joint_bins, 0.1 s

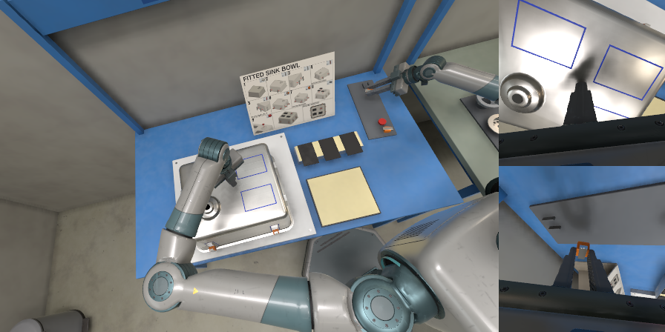R joints 32 63 -41 93 79 -46 149, 674 -425 57, 55 37 -75, -68 71 -15, 23. L joints 84 60 -83 110 88 -93 63, 557 361 198, 0 0 -100, 24 -97 0, 0. Torso joints 816. Base. Camera 221 351 1018, 40 -9 -91, -49 -86 -13

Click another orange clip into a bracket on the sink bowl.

129 128 127 133 128 128 110 0 127 128 128 128 127 129 128 0 128 128 128 128
